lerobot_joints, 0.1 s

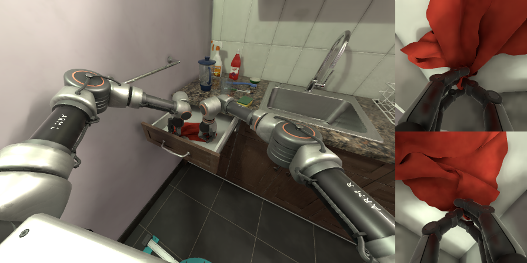R joints 84 -11 -94 34 -95 75 -71, 668 110 77, 16 5 -99, 46 -88 3, 0, tips 0 -5 144, 23 -4 144, 0 10 150, -23 -3 144. L joints 101 30 -124 89 90 -74 108, 663 308 76, 2 28 -96, -64 -74 -23, 0, tips 0 7 143, 23 6 144, 0 -9 149, -23 3 143. Torso joints 596. Base. Head 15 42. Camera 131 22 613, 72 19 -67, 26 -97 0
{"right_j1.pos": 83.8, "right_j2.pos": -11.1, "right_j3.pos": -94.4, "right_j4.pos": 34.4, "right_j5.pos": -95.4, "right_j6.pos": 75.0, "right_j7.pos": -71.2, "right_grip.pos": 0, "right_thumb_x.pos": 0.0, "right_thumb_y.pos": -4.9, "right_thumb_z.pos": 143.9, "right_index_x.pos": 23.0, "right_index_y.pos": -3.7, "right_index_z.pos": 143.8, "right_middle_x.pos": 0.0, "right_middle_y.pos": 10.4, "right_middle_z.pos": 150.3, "right_ring_x.pos": -23.0, "right_ring_y.pos": -3.4, "right_ring_z.pos": 143.9, "left_j1.pos": 101.0, "left_j2.pos": 30.2, "left_j3.pos": -124.5, "left_j4.pos": 89.0, "left_j5.pos": 90.2, "left_j6.pos": -74.4, "left_j7.pos": 107.5, "left_grip.pos": 0, "left_thumb_x.pos": 0.0, "left_thumb_y.pos": 7.1, "left_thumb_z.pos": 143.5, "left_index_x.pos": 23.0, "left_index_y.pos": 6.1, "left_index_z.pos": 143.6, "left_middle_x.pos": 0.0, "left_middle_y.pos": -9.3, "left_middle_z.pos": 149.2, "left_ring_x.pos": -23.0, "left_ring_y.pos": 3.3, "left_ring_z.pos": 143.4, "t1.pos": 595.7, "forward.pos": 0.0, "left.pos": 0.0, "turn_left.pos": 0.0, "pan.pos": 14.9, "tilt.pos": 41.8}

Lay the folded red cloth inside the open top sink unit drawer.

{"right_j1.pos": 83.8, "right_j2.pos": -10.9, "right_j3.pos": -94.4, "right_j4.pos": 34.6, "right_j5.pos": -95.4, "right_j6.pos": 75.0, "right_j7.pos": -71.1, "right_grip.pos": 13, "right_thumb_x.pos": 0.0, "right_thumb_y.pos": -21.0, "right_thumb_z.pos": 144.8, "right_index_x.pos": 23.0, "right_index_y.pos": 18.3, "right_index_z.pos": 146.4, "right_middle_x.pos": 0.0, "right_middle_y.pos": 20.4, "right_middle_z.pos": 147.7, "right_ring_x.pos": -23.0, "right_ring_y.pos": 18.1, "right_ring_z.pos": 146.5, "left_j1.pos": 101.1, "left_j2.pos": 30.4, "left_j3.pos": -124.5, "left_j4.pos": 89.5, "left_j5.pos": 90.1, "left_j6.pos": -74.4, "left_j7.pos": 107.9, "left_grip.pos": 14, "left_thumb_x.pos": 0.0, "left_thumb_y.pos": 22.1, "left_thumb_z.pos": 144.4, "left_index_x.pos": 23.0, "left_index_y.pos": -14.5, "left_index_z.pos": 145.7, "left_middle_x.pos": 0.0, "left_middle_y.pos": -19.8, "left_middle_z.pos": 146.1, "left_ring_x.pos": -23.0, "left_ring_y.pos": -14.6, "left_ring_z.pos": 145.6, "t1.pos": 595.7, "forward.pos": 0.0, "left.pos": 0.0, "turn_left.pos": 0.0, "pan.pos": 14.8, "tilt.pos": 41.8}
